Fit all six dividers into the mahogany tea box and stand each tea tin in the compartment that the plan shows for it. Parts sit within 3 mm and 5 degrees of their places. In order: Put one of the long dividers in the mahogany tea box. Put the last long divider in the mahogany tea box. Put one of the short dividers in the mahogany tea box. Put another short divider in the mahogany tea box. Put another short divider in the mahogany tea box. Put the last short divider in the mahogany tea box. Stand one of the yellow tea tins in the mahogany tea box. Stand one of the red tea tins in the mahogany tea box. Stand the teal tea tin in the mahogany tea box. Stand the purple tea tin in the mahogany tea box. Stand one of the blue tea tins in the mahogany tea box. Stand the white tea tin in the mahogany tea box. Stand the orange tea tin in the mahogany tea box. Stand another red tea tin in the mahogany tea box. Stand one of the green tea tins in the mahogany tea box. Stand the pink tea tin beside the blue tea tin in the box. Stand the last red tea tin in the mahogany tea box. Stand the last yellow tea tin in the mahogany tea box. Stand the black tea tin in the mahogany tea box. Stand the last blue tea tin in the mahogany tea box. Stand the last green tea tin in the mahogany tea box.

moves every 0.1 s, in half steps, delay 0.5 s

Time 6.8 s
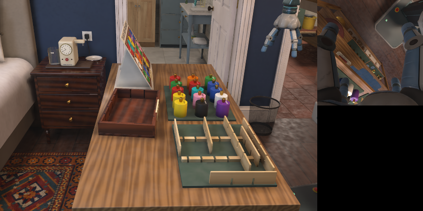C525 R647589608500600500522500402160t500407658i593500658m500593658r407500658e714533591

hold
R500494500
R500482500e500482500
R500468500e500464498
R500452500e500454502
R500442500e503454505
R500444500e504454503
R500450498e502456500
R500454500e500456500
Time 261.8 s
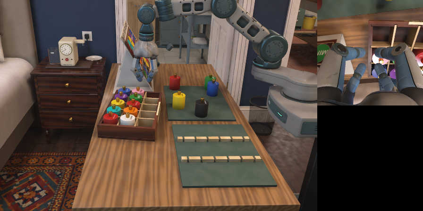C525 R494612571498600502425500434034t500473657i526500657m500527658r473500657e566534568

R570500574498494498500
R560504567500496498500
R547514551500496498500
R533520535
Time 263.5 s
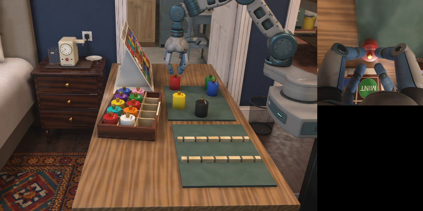C525 R525618604500600500431500427034t500473657i526500657m500526658r473500657e589527587

R500500498
Rt500504500i496500500m500495500r504500500
hold
Rt500505500m500495500r504500500
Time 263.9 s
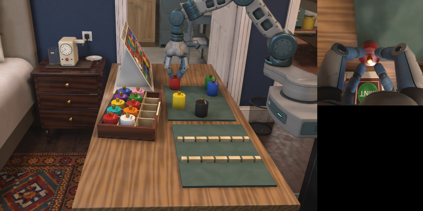C525 R524622604500600500431500427034t500473657i526500657m500526658r473500657e588528587

Rt500501500i501500500m500498499r501500500
R500502500t500504498i494500497m500492496r506500497
Rt500503498r506500497
hold
Rt500503499i495500498m500495498r505500498
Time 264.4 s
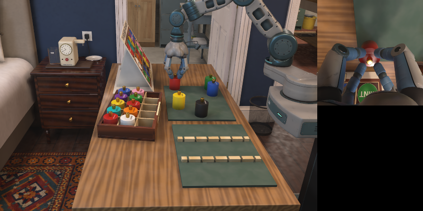C525 R525622604500600500431500427029t500476658i523500657m500523658r476500657e588528587

Rt500501502i501500503m500501503r499500503
Rr499500503
Rt500501502i501500503m500501503r499500503
Rt500501500i499500500m500499500r501500500
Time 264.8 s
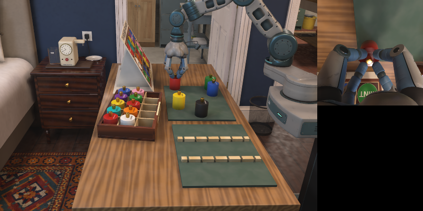C525 R525622604500600500431500427019t500480656i519500655m500517655r481500655e588528587

Rt500506497i491500496m500491496r509500496
Rt500511495i484500492m500484492r516500492
Rt500511494i483500491m500483491r517500491
Rt500508496i489500494m500489494r512500494
Rm500489494
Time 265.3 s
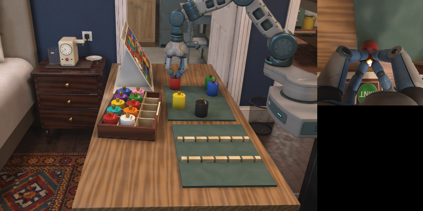C525 R525622604500600500431500427016t500482657i518500657m500517657r482500657e588528587

Rm500488494
Ri489500494
Rt500508496m500488493r513500493
Ri488500494m500487493
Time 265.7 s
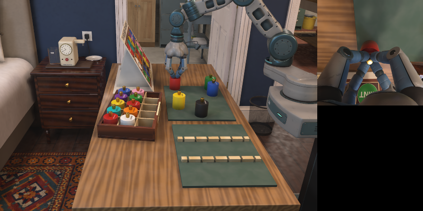C525 R524622604500600500431500427009t500485656i513500655m500513656r486500656e588528587

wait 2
R500492500t500509496i487500493m500486492r514500492
R500480500
R500464500
R498450498
R494446484
R487452468
R481468448500502500500
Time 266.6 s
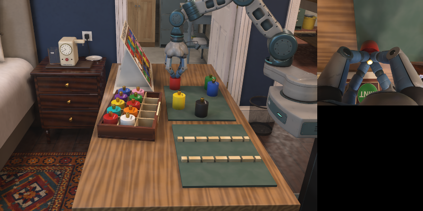C525 R524621604500600500431500427008t500485656i513500655m500512656r486500656e589527587

R474484433500504500500
R470494421500506500500e481504468
R468498415500508500500
R468500413500506500500
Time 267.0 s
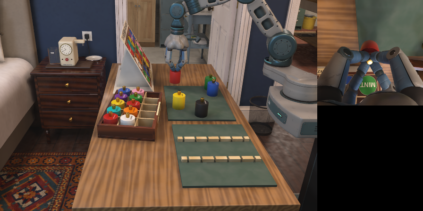C525 R523610601500600500431500427008t500485656i513500655m500512656r486500656e590524585

R468498415500506502500
R468498415498506502500
R468498417498506502500
R464500423500506500500
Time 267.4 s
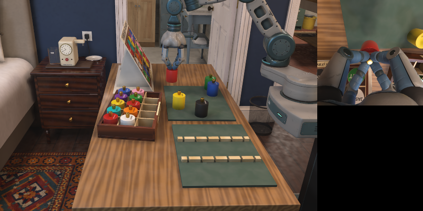C525 R518608587500600500429500430008t500485656i513500655m500512656r486500656e587524578

R462502435500506500500
R461504459
R460504483
R466504497
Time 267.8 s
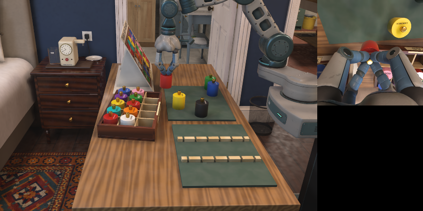C525 R510607567499600500425499434008t500485656i513500655m500512656r486500656e581525570

R474504501
R488502500
R496500500
hold
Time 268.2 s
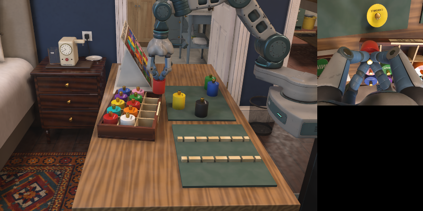C525 R503608557499600500423499436008t500485656i513500655m500512656r486500656e573528564

hold
R500502500
R500504500502502498500
R500508500
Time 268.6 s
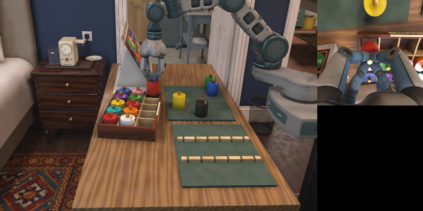C525 R498609557499600500423499436008t500485656i513500655m500512656r486500656e570530563

R500510500
R502510502
R500510500e498510504
R500512500
R500512500
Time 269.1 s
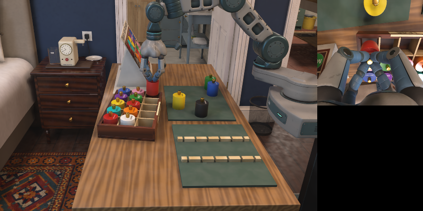C525 R498609557500600501423500436008t500485656i513500655m500512656r486500656e569531563

R500510500t500509495m499486492r513500493
R500510498
R500510500
R500510500
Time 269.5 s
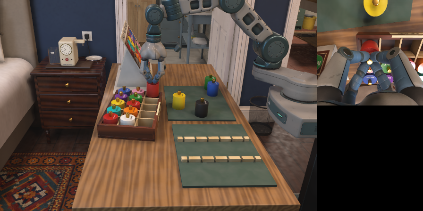C525 R498612557500600501423500436008t500485656i513500655m500512656r486500656e569532563

R500510500
R500510500
R500510500
R500510500
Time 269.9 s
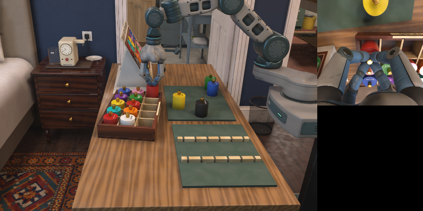C525 R498615557500600501423500436008t500485656i513500655m500513656r486500656e568533563

R502510500
R502510500
R500512500
R500512500
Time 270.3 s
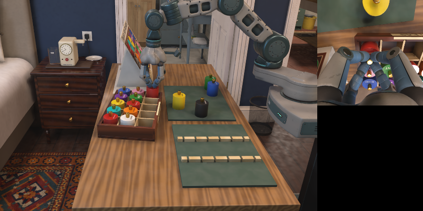C525 R498617558500600501423500436008t500485656i513500655m500513656r486500656e568534563

R500510500
R500510500
R500508500
hold
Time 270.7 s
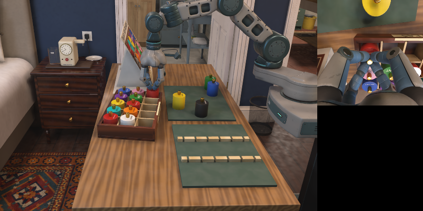C525 R498619558500600501423500436008t500485656i513500655m500513656r486500656e567534563

hold
Rt500507497i490500495m499489494r511500495
Rt500503499i496500498m500496498r504500498
Rt500499500i501500500m500501500r499500500
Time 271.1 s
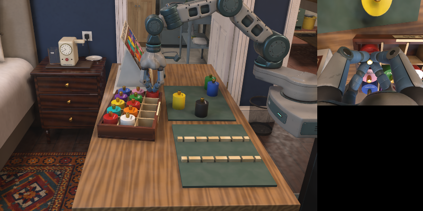C525 R498622557500600501423500436008t500485656i513500655m500513656r486500656e567535563

Rt500497500i503500500m500503500r497500500
Rt500495500i505500500m500505500r495500500
Rt500490500i511500500m500512500r490500500
Rt500492501i510500501m500511501r491500501
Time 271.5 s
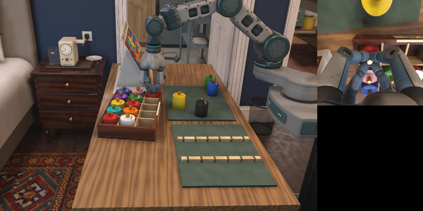C525 R498622558500600501423500436010t500485656i514500656m500513656r485500656e567535563

Rt500493501
Ri504500501m500504501
Rt500497501i502500501
R500500500t500497501m500501501
R500498500t500498501
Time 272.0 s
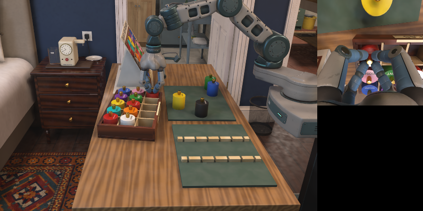C525 R498622557500600501423500436024t500478656i521500656m500520656r479500656e567535563

R500494500t500501500
R500486500
R500480500
R506470498500498500500r499500501
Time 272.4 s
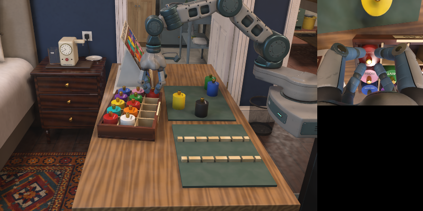C525 R498622557500600501423500436034t500473657i526500657m500526657r474500657e567535563

R514464496
R538466493500496498500
R564472488500492498500
R586484486500488500500
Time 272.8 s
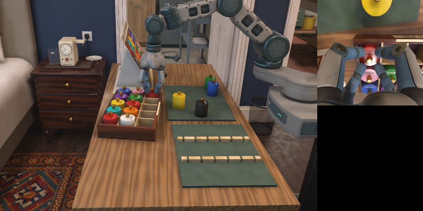C525 R498620558500600501423500436035t500473657i527500657m500527658r474500657e568534563

R594494482498488500500
R584506482498490498500
R566514484498490498500
R542520491
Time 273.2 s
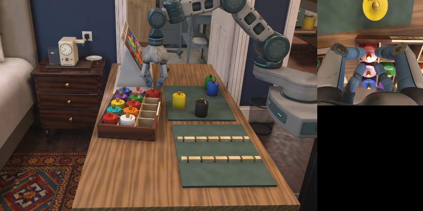C525 R504613556500600501424501434035t500473657i527500657m500527658r473500658e575528564

R522520495500498498500
R508514500
R502506500
hold
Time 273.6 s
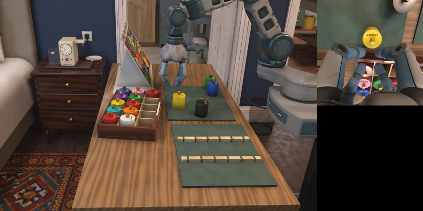C525 R522613553499600500430500428035t500473657i527500657m500527658r473500658e589521565

R500500500
hold
hold
R498506500e498510502
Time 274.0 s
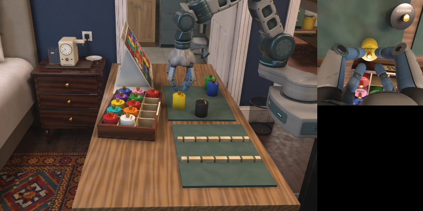C525 R526616552500600500432500427035t500473657i527500657m500527658r473500658e590520565

R498512500
R498520502
R496524500
R498522500
R500516500
R502508502
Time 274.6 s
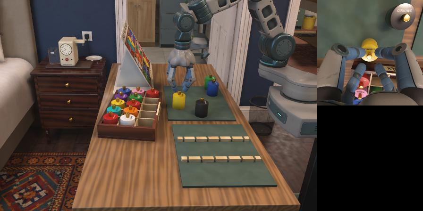C525 R526617552500600500432500427035t500473657i527500657m500527658r473500658e590522565

hold
R500500500
Rt500505500i496500500m500495500r506500500
hold
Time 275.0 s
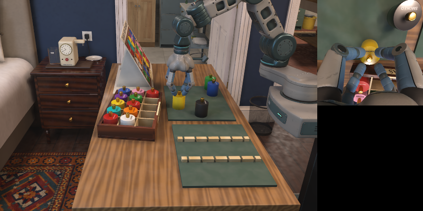C525 R525621552500600500432500427035t500473657i527500657m500527658r473500658e588523565

Rt500502500i496500500m500495500r506500500
Rt500501499i499500500m500498499r503500499
Rt500506497i493500497m500491496r510500495
Rt500507497i491500496m500489495r511500494
